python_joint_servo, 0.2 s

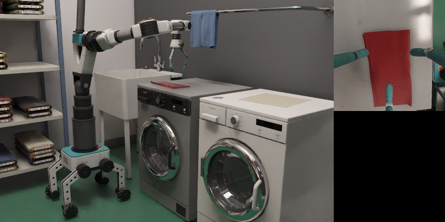R joints 130 68 -119 92 -78 92 58, 521 -399 973, 0 0 -100, -79 61 0, 92, tips 0 -52 200, 46 26 200, -45 26 200. Torso joints 278. Base. Camera -954 -2277 1242, 58 78 -23, 80 -60 0
arm.servo_j([2.265, 1.195, -2.086, 1.603, -1.368, 1.607, 1.017])
arm.gripper.move(0.092)
arm.move_thumb(0.000, -0.052, 0.200)
arm.move_index(0.046, 0.026, 0.200)
arm.move_middle(-0.045, 0.026, 0.200)
torso.move(0.278)
base.move(0.000, 0.000, 0.000)

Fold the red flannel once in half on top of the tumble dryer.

arm.servo_j([2.266, 1.194, -2.085, 1.602, -1.369, 1.613, 1.015])
